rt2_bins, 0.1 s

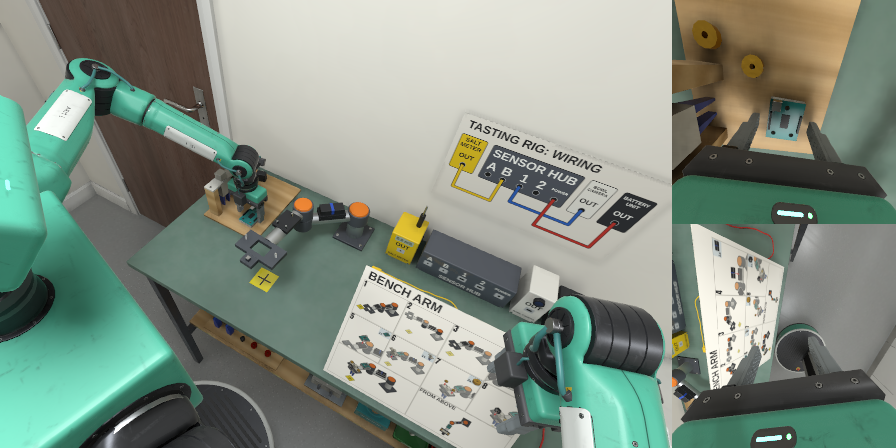R 441 -460 367, -1 0 -100, -81 -59 1, 70. L 555 305 34, 1 0 -100, 23 -97 0, 70. Base. Camera 140 -346 880, 52 39 -76, 69 -72 10

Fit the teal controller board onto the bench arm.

0 128 128 128 128 128 128 92 128 128 126 128 128 128 92 128 128 128
